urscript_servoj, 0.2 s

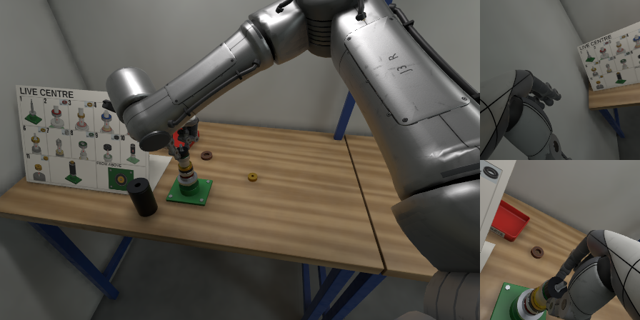R joints 109 36 -103 111 79 -88 142, 636 -48 167, 0 1 -100, 69 -72 -1, 16, tips 15 28 134, 17 71 135, 7 48 67, -11 47 60. L joints 16 108 30 104 106 -94 26, 460 524 500, 0 0 -100, -100 0 0, 104, tips 9 10 133, 25 -112 135, 7 -113 135, -11 -113 131. Torso joints 711. Base. Head -20 41. Camera 133 -26 557, 70 -26 -66, -34 -94 0
servoj([1.9003, 0.6314, -1.7964, 1.9330, 1.3849, -1.5321, 2.4757]) # right
rq_move(216) # right
set_thumb([0.015, 0.028, 0.134]) # right
set_index([0.017, 0.071, 0.135]) # right
set_middle([0.007, 0.048, 0.067]) # right
set_ring([-0.011, 0.047, 0.060]) # right
servoj([0.2855, 1.8854, 0.5172, 1.8123, 1.8457, -1.6369, 0.4563]) # left
rq_move(0) # left
set_thumb([0.009, 0.010, 0.133]) # left
set_index([0.025, -0.112, 0.135]) # left
set_middle([0.007, -0.113, 0.135]) # left
set_ring([-0.011, -0.113, 0.131]) # left
set_torso([0.711])
set_base([0.000, 0.000, 0.0000])
set_head([-0.3513, 0.7239])

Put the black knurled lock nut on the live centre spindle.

servoj([1.9222, 0.5006, -1.7920, 1.7045, 1.6986, -1.6932, 2.7785]) # right
rq_move(253) # right
set_thumb([0.015, 0.044, 0.130]) # right
set_index([0.019, 0.056, 0.131]) # right
set_middle([0.007, 0.049, 0.067]) # right
servoj([0.2851, 1.8859, 0.5166, 1.8132, 1.8466, -1.6347, 0.4575]) # left
set_base([0.000, 0.000, 0.0003])
